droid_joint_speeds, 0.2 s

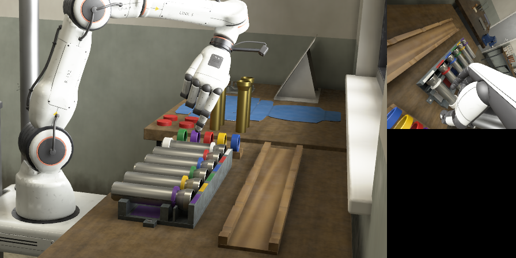R joints -39 11 87 -67 141 65, 411 244 121, -29 18 -94, 2 -98 -20, 45, tips 21 21 176, 21 112 178, 9 62 105, -14 57 93, -30 55 85. Torso joints 342. Camera 750 -1450 495, -20 95 -23, 97 22 5

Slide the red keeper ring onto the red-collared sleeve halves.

[-0.20, 0.39, -0.48, 0.04, 0.24, -0.04, 0.67, 0.000, 0.000, 0.000, 0.000, 0.000, 0.000, 0.000, 0.000, 0.000, 0.000, 0.000, 0.000, 0.000, 0.000, 0.000, 0.000]
